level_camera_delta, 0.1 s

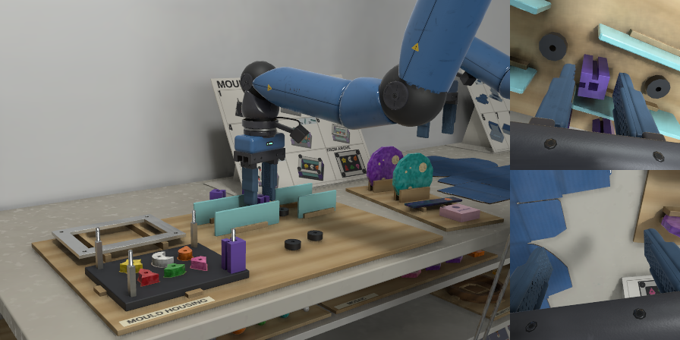R 444 204 1402, 0 100 0, -77 0 -63, 94. L 11 291 1095, 0 100 0, -70 0 -72, 40. Base. Camera 345, 0 21 98, 100 -1 0

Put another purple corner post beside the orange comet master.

R500500500 L500508500500500500500 B500500500
